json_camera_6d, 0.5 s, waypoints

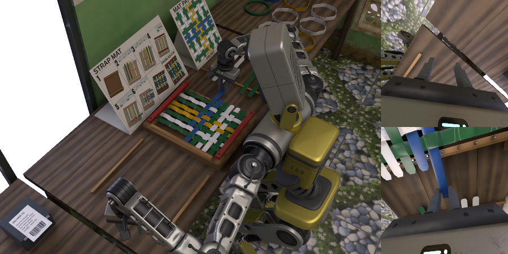R 139 -161 1666, 0 66 75, -83 -42 37, 18. L -180 307 1187, 0 65 76, -99 -8 7, 50. Base. Camera 1206, 0 -65 -76
{"right": {"position": [0.139, -0.161, 1.666], "rotation": [-0.561, 0.622, -0.546, -0.828, -0.424, 0.367], "gripper": 0.018}, "left": {"position": [-0.180, 0.307, 1.187], "rotation": [-0.112, 0.754, -0.647, -0.994, -0.083, 0.074], "gripper": 0.050}, "base": [0.000, 0.000, 0.000]}

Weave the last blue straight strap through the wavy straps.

{"right": {"position": [0.132, -0.152, 1.658], "rotation": [-0.558, 0.623, -0.548, -0.830, -0.421, 0.365], "gripper": 0.014}, "left": {"position": [-0.180, 0.307, 1.187], "rotation": [-0.112, 0.755, -0.647, -0.994, -0.083, 0.074], "gripper": 0.050}, "base": [0.000, 0.000, 0.000]}
